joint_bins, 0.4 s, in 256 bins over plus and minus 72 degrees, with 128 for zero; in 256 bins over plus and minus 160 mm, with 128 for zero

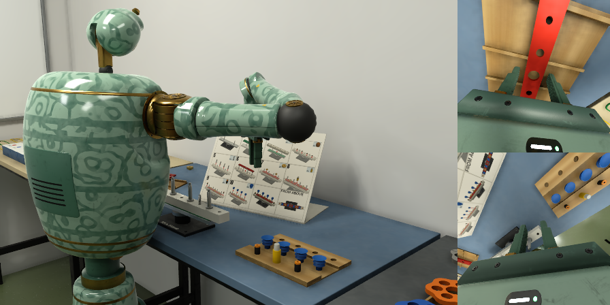R joints 101 87 -82 141 -121 121 -126, 290 -337 230, 0 0 -100, -65 -76 0, 28. L joints 76 45 -89 91 103 -93 82, 493 256 26, 0 1 -100, -11 99 1, 56. Torso joints 356. Base. Camera -916 -1044 586, 81 54 -23, 55 -84 -1

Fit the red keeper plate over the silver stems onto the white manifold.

128 128 128 128 128 128 128 65 128 128 128 128 127 129 128 129 128 128 128 128
